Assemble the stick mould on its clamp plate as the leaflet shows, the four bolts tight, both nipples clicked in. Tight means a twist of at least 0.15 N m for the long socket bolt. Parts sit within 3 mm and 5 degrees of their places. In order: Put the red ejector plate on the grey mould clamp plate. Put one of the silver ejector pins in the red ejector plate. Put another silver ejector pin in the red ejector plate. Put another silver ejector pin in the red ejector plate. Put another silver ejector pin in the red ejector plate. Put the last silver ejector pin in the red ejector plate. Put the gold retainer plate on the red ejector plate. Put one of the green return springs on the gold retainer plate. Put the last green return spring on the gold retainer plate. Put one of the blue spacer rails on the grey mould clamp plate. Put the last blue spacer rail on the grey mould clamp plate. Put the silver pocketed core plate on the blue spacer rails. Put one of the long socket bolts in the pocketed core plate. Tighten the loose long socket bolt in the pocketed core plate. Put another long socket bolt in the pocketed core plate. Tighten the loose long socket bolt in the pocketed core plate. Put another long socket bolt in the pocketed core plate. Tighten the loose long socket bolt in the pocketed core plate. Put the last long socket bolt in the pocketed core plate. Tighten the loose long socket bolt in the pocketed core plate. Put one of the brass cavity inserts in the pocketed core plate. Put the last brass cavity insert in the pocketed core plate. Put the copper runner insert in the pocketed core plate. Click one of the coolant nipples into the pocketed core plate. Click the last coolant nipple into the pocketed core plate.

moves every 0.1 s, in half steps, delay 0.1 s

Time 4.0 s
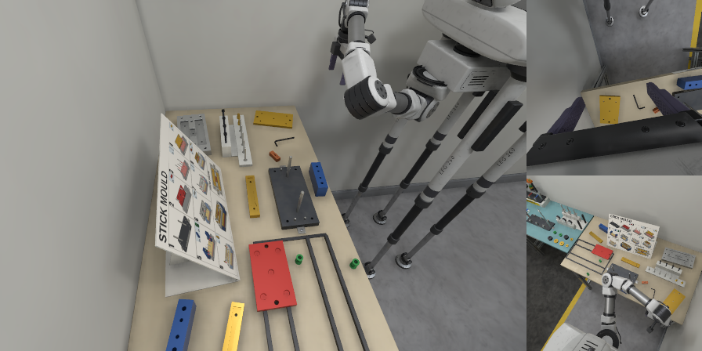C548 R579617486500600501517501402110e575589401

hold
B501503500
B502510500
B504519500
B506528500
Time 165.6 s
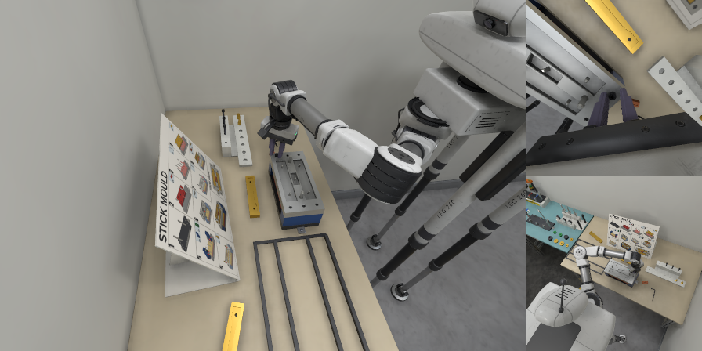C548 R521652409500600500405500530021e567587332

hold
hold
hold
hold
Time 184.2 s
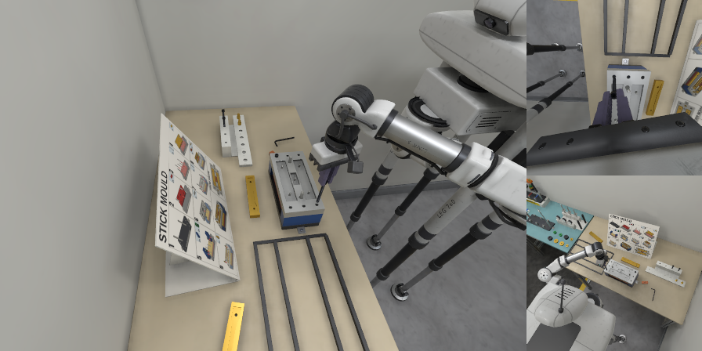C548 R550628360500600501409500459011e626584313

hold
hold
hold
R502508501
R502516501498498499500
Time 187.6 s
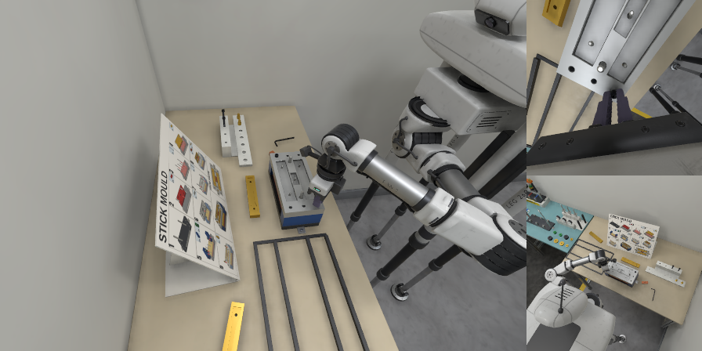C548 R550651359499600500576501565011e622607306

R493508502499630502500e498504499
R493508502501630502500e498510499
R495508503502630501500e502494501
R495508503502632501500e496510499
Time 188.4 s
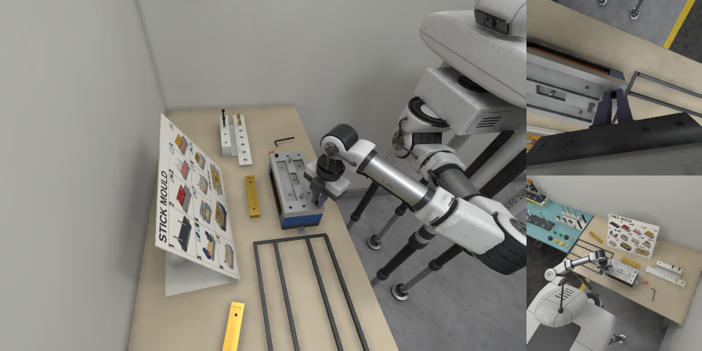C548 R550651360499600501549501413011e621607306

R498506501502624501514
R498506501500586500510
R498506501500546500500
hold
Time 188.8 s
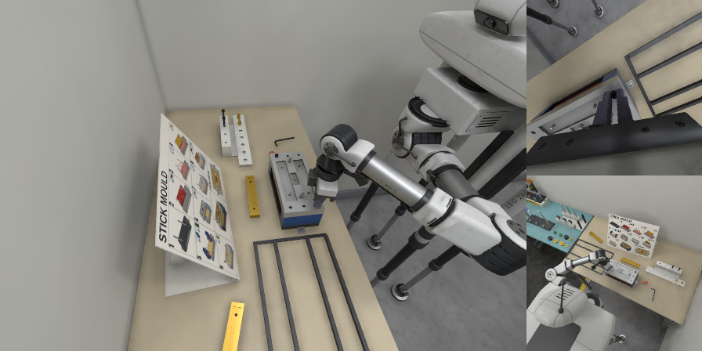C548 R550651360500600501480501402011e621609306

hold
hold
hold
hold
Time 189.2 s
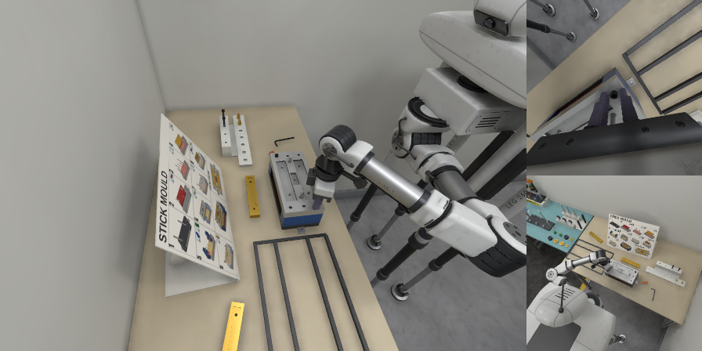C548 R550652360500600501477501403021e621610306

hold
R500500500500454500500e508478502
R500500500500406500500
R500498500500378500500
R500500500500376500500
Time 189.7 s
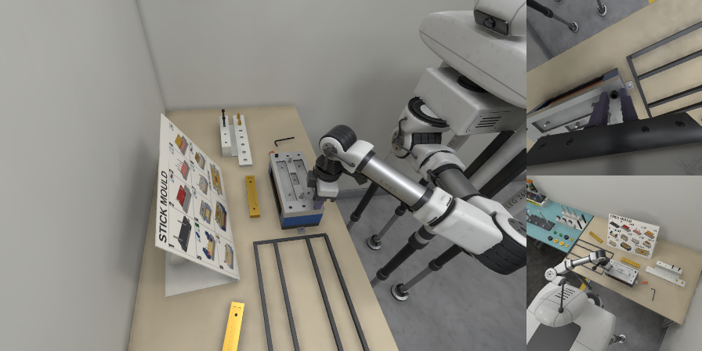C548 R550652360500600501517501401021e622604307

R500500500500376500500
R500500500500376500500
R500500500500376500500
R500500500502376501500e512448516
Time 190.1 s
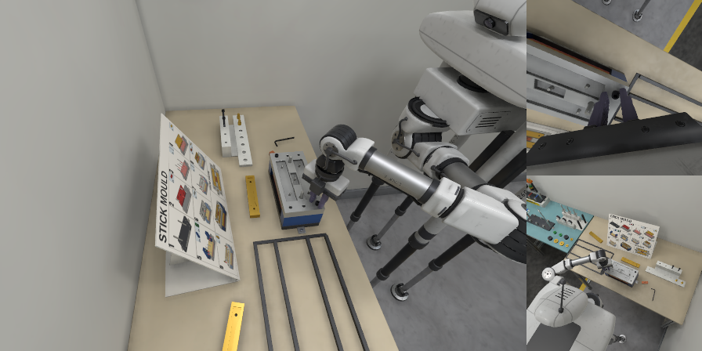C548 R549652360499600500585501448021e624595309

R500500500502376501500
R501500498500376500500e507480506
R500500500500376500500e501496502
R498500499500378500500e497510497
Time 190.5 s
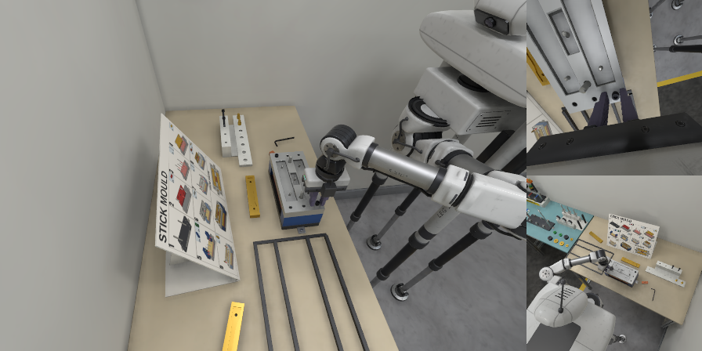C548 R549652360499600500595501531021e626589311

R500500500500376500500e499496502
R500500500500376500500e501506496
R502500501500376500500e504496501
R499500502502376501500e501506498
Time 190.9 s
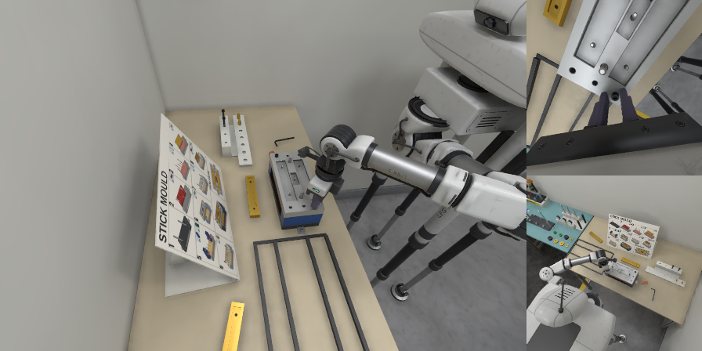C548 R549652359500600499540501592021e626589311

R500500500502376501500e503494503
R500500500500376500500e499506498
R500500500500376500500e499496502
R499498502500378500500e497508497
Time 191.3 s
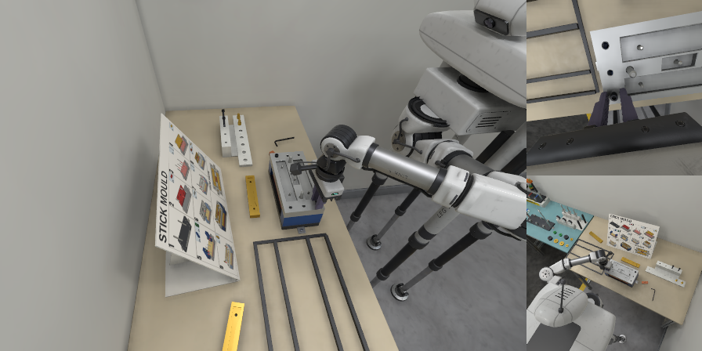C548 R549652359500600500457500590021e626589311

R500498500501376498500e502494501
R500500500501376498500e499504498
R501500498500376500500e503492503
R500500500500384500479e501508496
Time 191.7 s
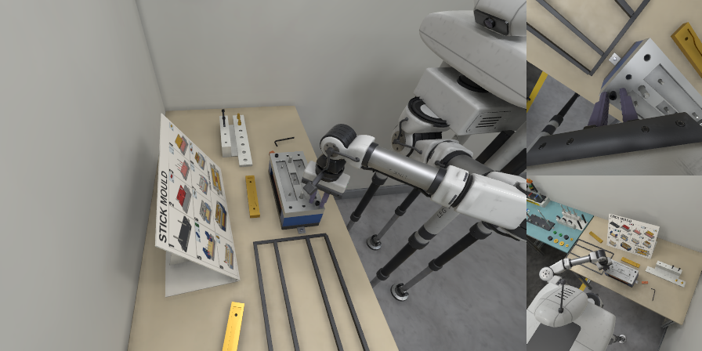C548 R550652359501600500404500527021e626589311

R500500500500418500500
R499500502500458500500e499506498
R500500500500486500500
hold
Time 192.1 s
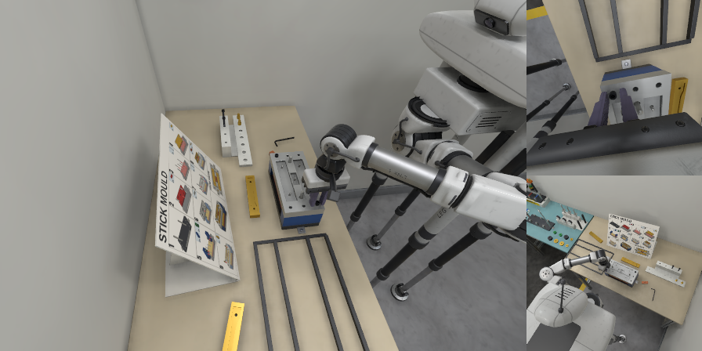C548 R550652359500600500402501478013e626590311

hold
R496500499500500500500
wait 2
R496500499499548502500
R496500499499596502500
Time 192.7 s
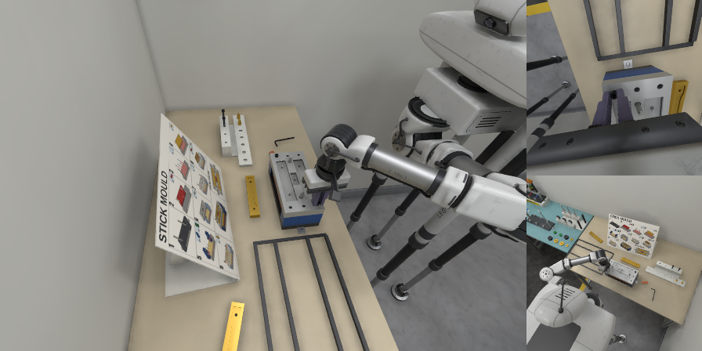C548 R550652360501600501402501478012e625591310

R496500499499626502500
R496500499499628502500
R496500499499628502500e490558485
R496500499501628502500
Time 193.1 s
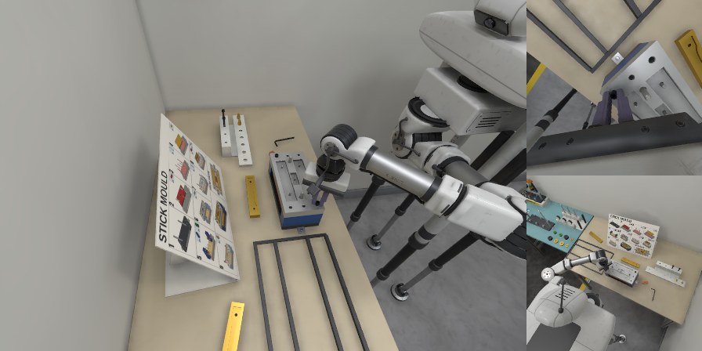C548 R550652359501600500418501557012e623600308

R496500499501628502500
R496500501499628502500e489534495
R494500500499628502500e499506498
R494500500501628502500
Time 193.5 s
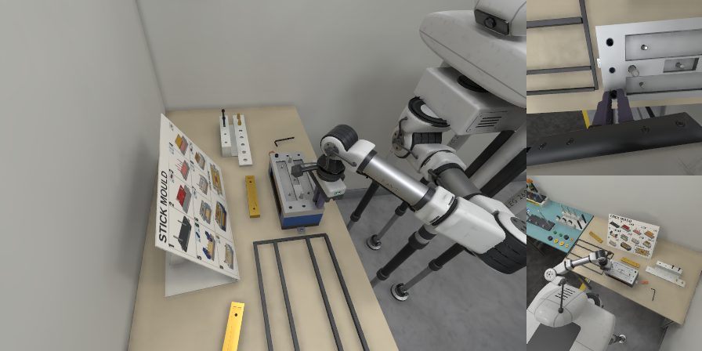C548 R550652359501600499490501600012e622607306

R493500502501626502500e502494501
R493500502501628502500e498498501
R493500502501628502500
R493500502501628502500e500502500
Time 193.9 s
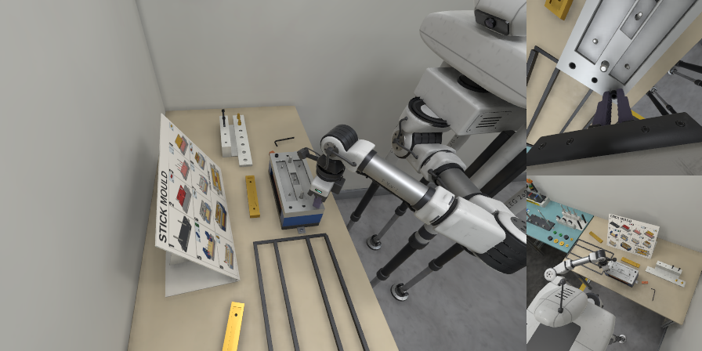C548 R550652359500600499569500572012e622607306

R495500503501628502500
R495500503501628502500e502496501
R495500503501628502500e500502500
R495500503501628502500
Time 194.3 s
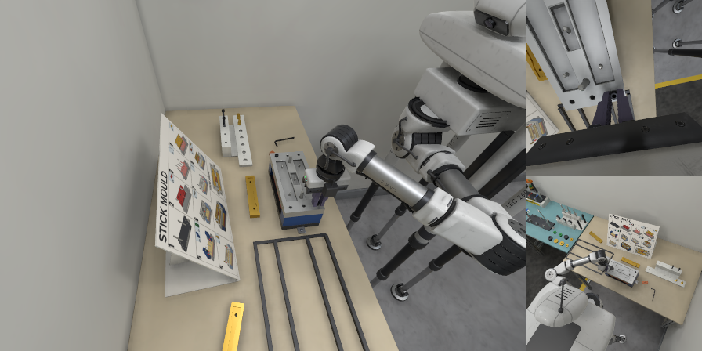C548 R550652360500600500600500494012e622607306

R495500503501628502500e498500501
R495500503500628500500e496502499
R496500501499628502500e502494501
R496500501501628502500e499500502
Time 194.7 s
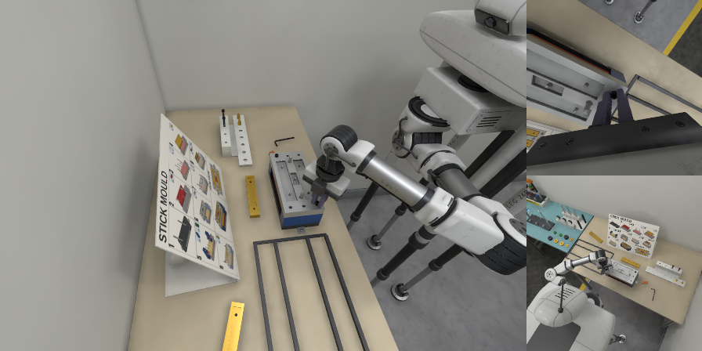C548 R550652360500600500560500420012e621608306

R496500501501628502500
R498500501499622502514
R498500499499586502510
R498500499499546502500
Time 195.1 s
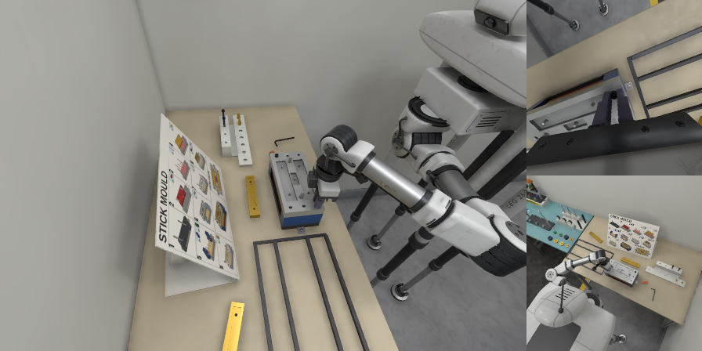C548 R550652360500600501481501402012e620611306

hold
hold
hold
hold
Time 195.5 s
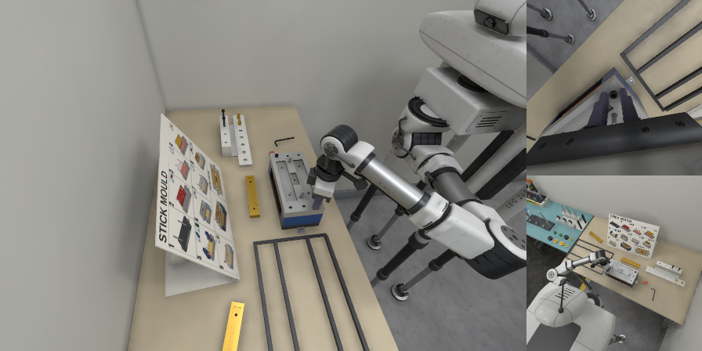C548 R550652360499600501470500405022e620612306

hold
R500500500501452498500
R500500500501404498500e507462504
R500500500500378500500
R500500500500376500500
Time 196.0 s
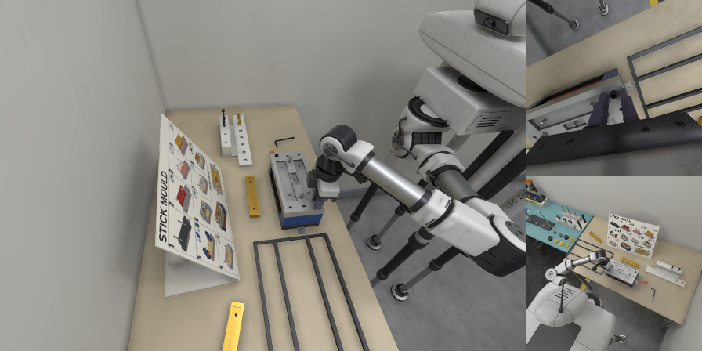C548 R550652360500600500521501402022e622606306

R500500500502374501500
R500500500502374501500
R502500501500374500500e513448512
R499500502500376500500
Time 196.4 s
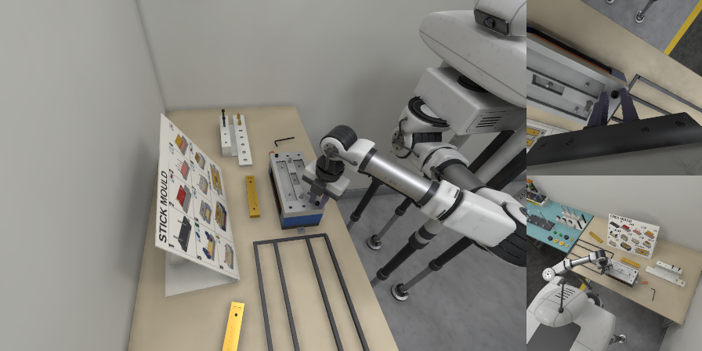C548 R549652360499600500588501453022e624598308

R499500502500376500500
R500500500502374501500
R501498498502374501500e506480508
R501498498502374501500e505488505
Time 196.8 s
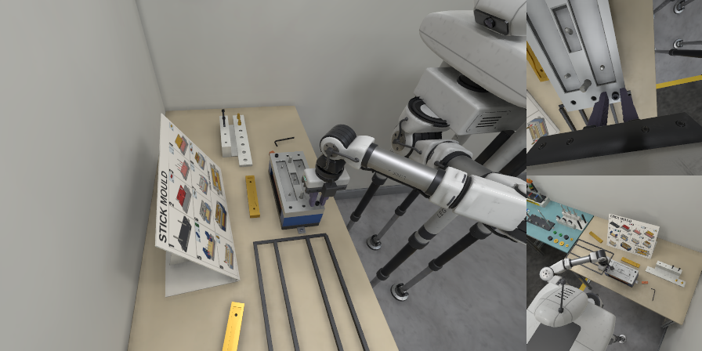C548 R549652360499600500593501537022e626589311

R500500500502376501500e498508499
R500500500500376500500e501494502
R499500502500376500500e497508497
R500500500500374500500e499492504
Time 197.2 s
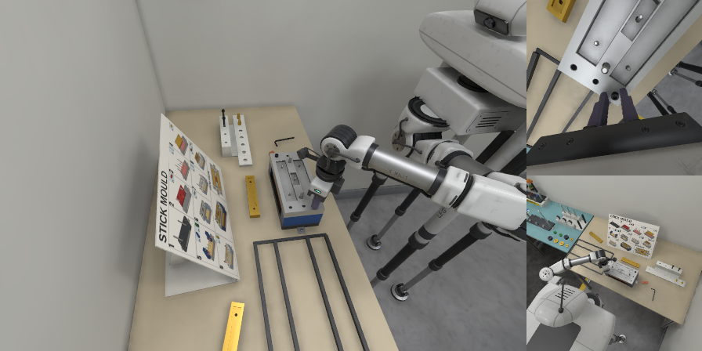C548 R549652359499600499533501594022e626589311

R500502500500374500500e499506498
R500500500500374500500e501494502
R499500502502374501500e499508498
R500500500502374501500e501492504
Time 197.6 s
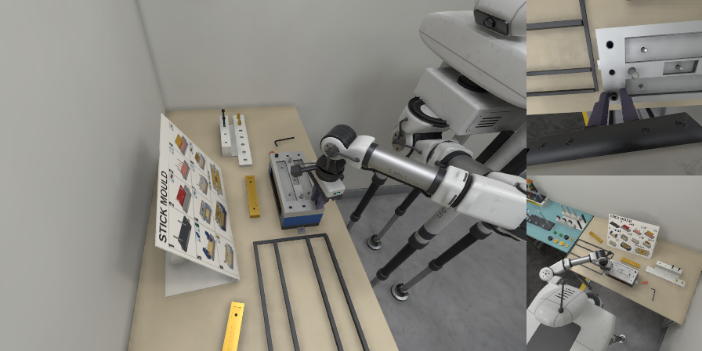C548 R549652359500600500449500586022e626589311

R500500500501376498500e499506496
R501500498501376498500e501492502
R498500499500374500500e499506498
R500500500500380500478e501492502
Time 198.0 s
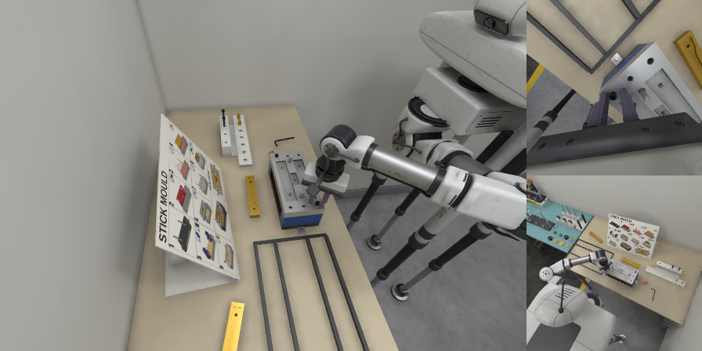C548 R550652359500600500401500517022e626588311

R500500500500418500500
R500498500500458500500
R498498499500486500500
R496498499500496500500
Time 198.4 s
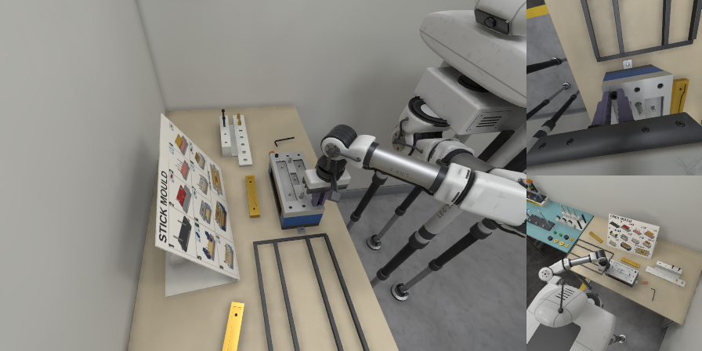C548 R550652359501600501403501478012e626587312

hold
hold
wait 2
R494498498499548502500
R494500498499598502500
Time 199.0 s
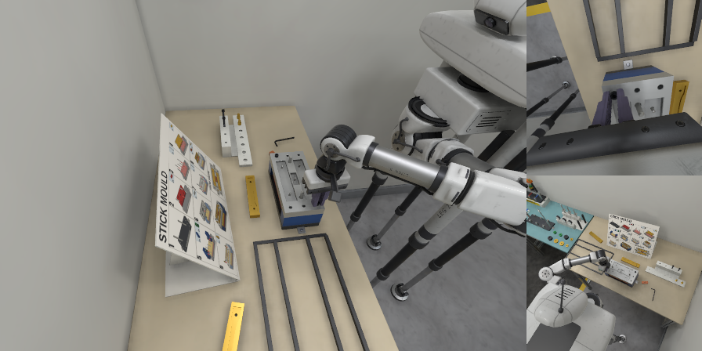C548 R550652359501600501401501486012e626587311

R494500498499626502500e491556481
R494500498499628502500
R494500498501628502500
R494500498501628502500
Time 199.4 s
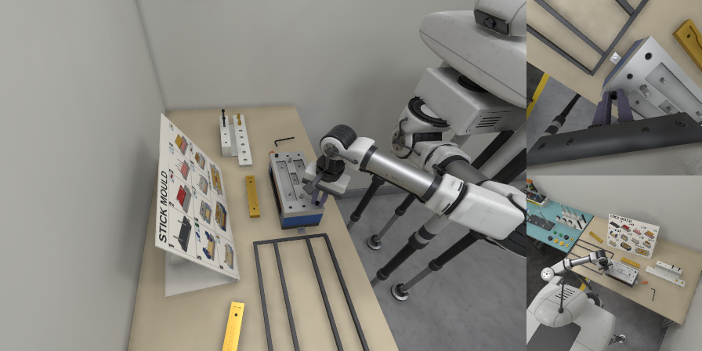C548 R550652359501600500425501566012e624598308

R494500498501628502500
R494500500499628504500e486554490
R494498500499628504500
R494498500501628502500e497516497
